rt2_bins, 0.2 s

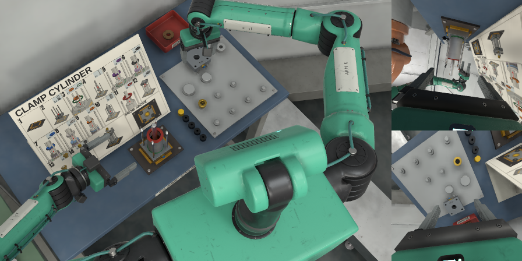R 656 -218 141, 0 0 -100, 10 99 0, 85. L 464 134 138, 26 -94 -21, 96 26 0, 110. Base. Camera -90 230 1436, 36 -22 -91, -46 -89 4

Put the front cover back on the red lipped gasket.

0 148 119 115 128 129 157 57 128 128 128 128 128 128 1 128 128 128
